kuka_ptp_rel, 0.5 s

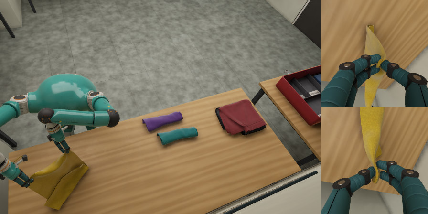R joints 150 50 -75 62 112 -97 9, 604 -50 1071, 17 27 -95, 71 63 31, 0, tips 0 -4 143, 12 11 146, -12 15 146. L joints 154 59 -66 101 108 -114 -56, 462 100 1071, 32 10 -94, 66 69 30, 0, tips 0 19 144, 12 4 143, -12 3 145. Torso joints 280. Base. Camera 914 466 2130, -54 13 -83, 12 99 8

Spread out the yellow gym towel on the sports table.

R: PTP_REL {A1 3.09, A2 4.58, A3 1.18, A4 2.11, A5 -3.34, A6 5.38, A7 9.95}
L: PTP_REL {A1 4.74, A2 -1.50, A3 -2.70, A4 -8.49, A5 -10.07, A6 -1.11, A7 -20.37}
